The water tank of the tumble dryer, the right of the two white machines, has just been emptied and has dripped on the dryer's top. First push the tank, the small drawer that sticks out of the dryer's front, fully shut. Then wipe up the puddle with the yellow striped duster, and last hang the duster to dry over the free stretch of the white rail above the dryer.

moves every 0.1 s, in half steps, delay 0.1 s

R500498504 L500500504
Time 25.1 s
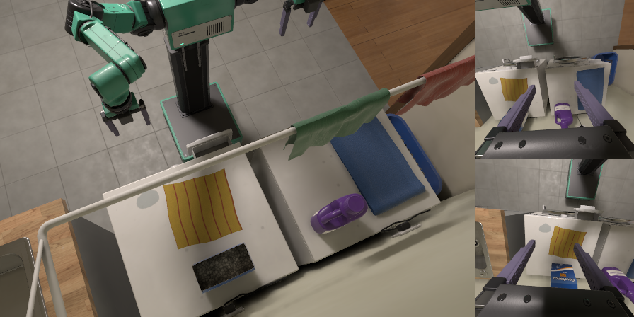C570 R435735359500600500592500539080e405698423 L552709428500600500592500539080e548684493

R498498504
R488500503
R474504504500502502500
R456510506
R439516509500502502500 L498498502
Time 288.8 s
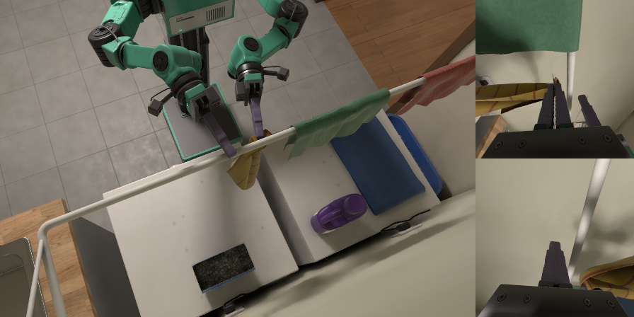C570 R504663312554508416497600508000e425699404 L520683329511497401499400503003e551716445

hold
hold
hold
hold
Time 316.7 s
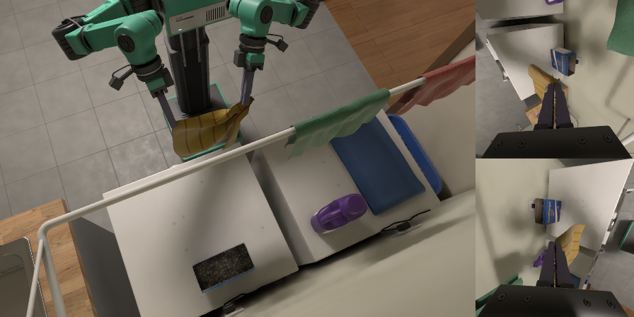C570 R468713350526586457466550580002e401703410 L514718369490583445534451420002e558713450

R491554515533500515500 L493558515531500515500
R491554515533500515500 L493556515531502515500
R495544510527500512500e527496490 L495546512527502514500
R497532508519500508500 L497534510521500508500
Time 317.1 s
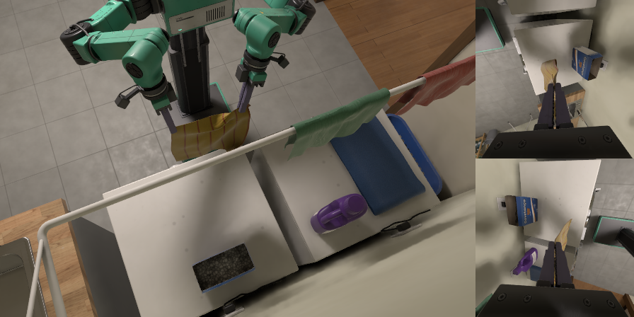C570 R466725352517596479462526589002e406703407 L513731371479591465538474411002e556716448

R497514508510502505500 L499516510510500505500
L499502508502500502500
R500498506500500500500
hold
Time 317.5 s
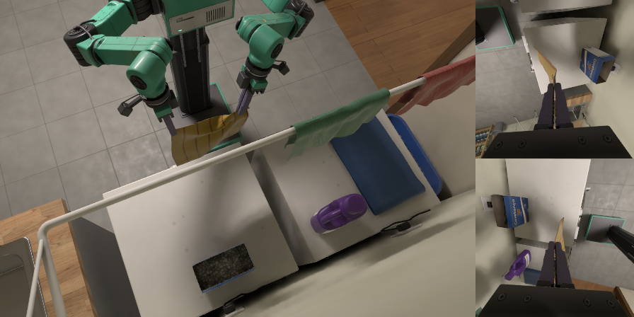C570 R466727352515598484462521590002e407703406 L512733372477592469539480410002e555717447

R500498504
hold
hold
hold
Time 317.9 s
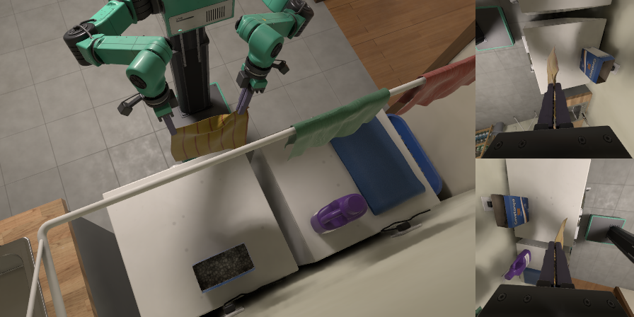C570 R466727352515598484462521590002e407703406 L512733372478592469539479410002e555717447

hold
hold
hold
hold
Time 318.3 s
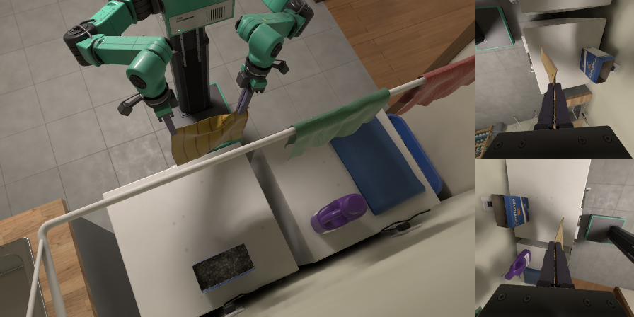C570 R466727352515598484462521590002e407703407 L512733372478592469539479410002e555717447

hold
hold
hold
hold
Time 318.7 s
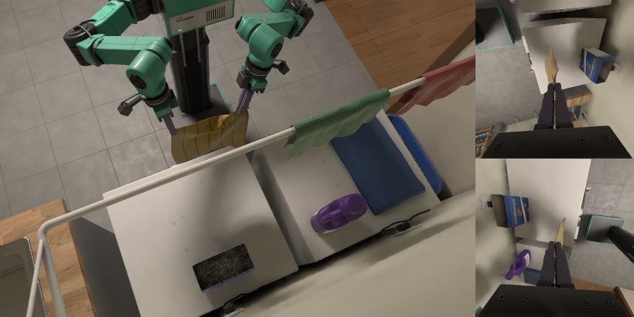C570 R466727352515598484462521590002e407703406 L512733372478592469539479410002e555717447

hold
hold
hold
hold
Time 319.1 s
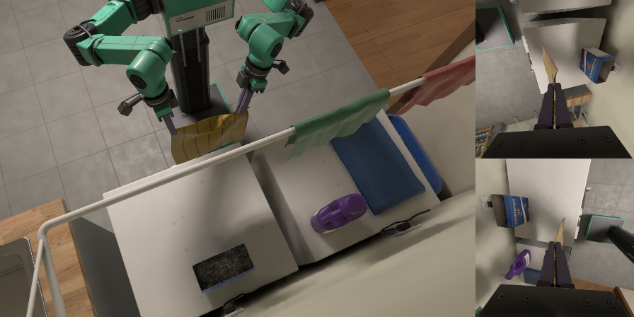C570 R466727352515598484462521590002e407703407 L512733372478592469539479410002e555717447

hold
hold
hold
hold
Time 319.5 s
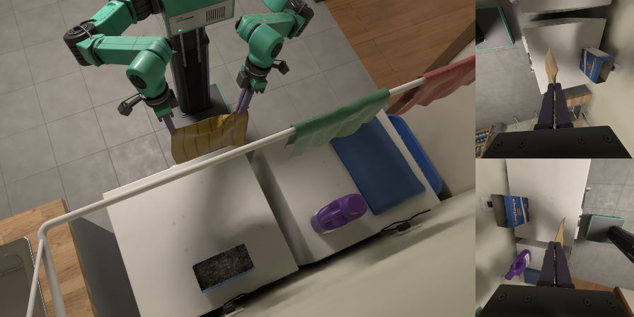C570 R466727352515598484462521590002e407703406 L512733372478592469539479410002e555717447

hold
hold
hold
hold
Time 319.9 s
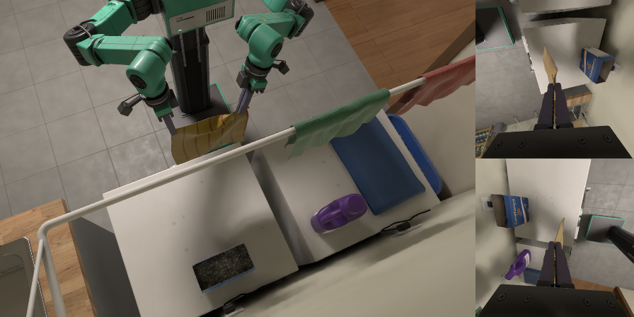C570 R466727352515598484462521590002e407703407 L512733372478592469539479410002e555717447

hold
hold
hold
hold
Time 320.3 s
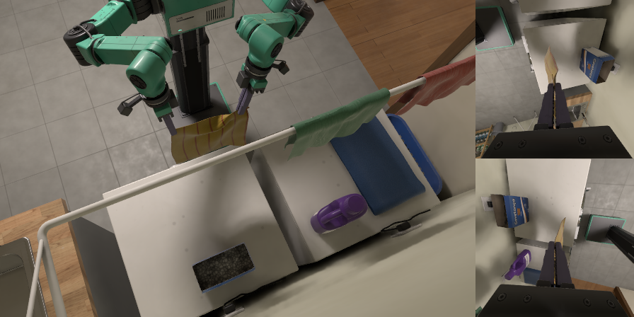C570 R466727352515598484462521590002e407703406 L512733372478592469539479410002e555717447

hold
hold
hold
hold
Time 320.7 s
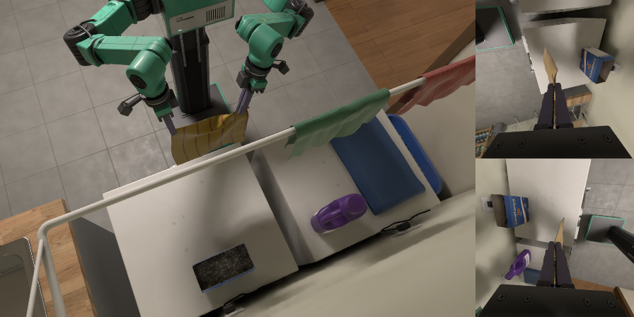C570 R466727352515598484462521590002e407703406 L512733372478592469539479410002e555717447

hold
hold
hold
hold
